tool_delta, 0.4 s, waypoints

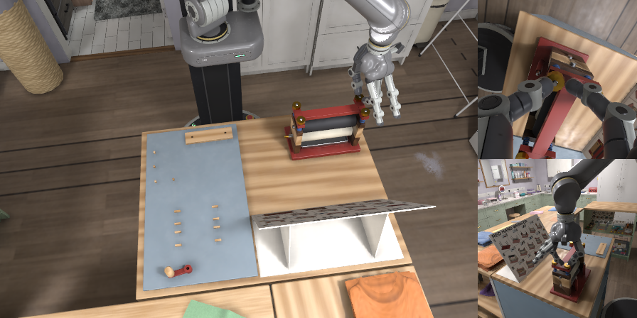R 349 848 783, 0 100 0, 43 0 -90, 15, tips 0 -17 174, 30 124 157, 0 21 178, -30 124 157. Base. Camera 1055, -3 84 54, 100 4 0

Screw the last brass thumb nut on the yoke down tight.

R500497507500500595515t500487504i500500500m500500499 B500500500
